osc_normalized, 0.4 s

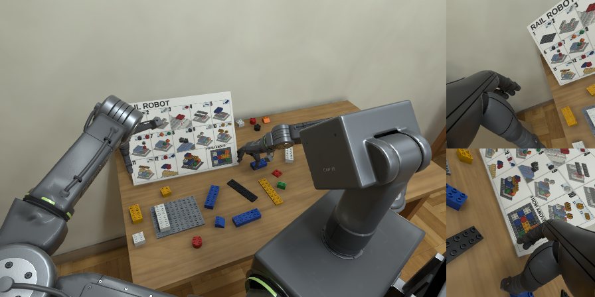R 509 -273 66, 6 0 -100, 95 31 6, 57, tips 13 7 105, 19 77 108, 5 75 105, -8 34 55, -18 33 49. L 540 176 317, 0 0 -100, -100 0 0, 81, tips 13 10 103, 18 -89 104, 3 -90 105, -11 -90 102, -24 -88 86. Base. Camera 0 328 789, 56 -52 -64, -65 -76 4

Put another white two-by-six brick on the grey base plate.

[-0.083, -0.693, -0.001, -0.008, 0.051, 0.298, -0.33, 0.004, 0.046, -0.002, 0.002, -0.021, 0.001, 0.000, -0.020, -0.003, 0.000, 0.000, 0.000, 0.000, 0.000, 0.000, 0.000, -0.002, 0.000, 0.000, 0.000, 0.000, -1.00, 0.000, 0.000, 0.000, 0.000, 0.000, 0.000, 0.000, 0.000, 0.000, 0.000, 0.000, 0.000, 0.000, 0.000, 0.000, 0.000, 0.000, 0.000]
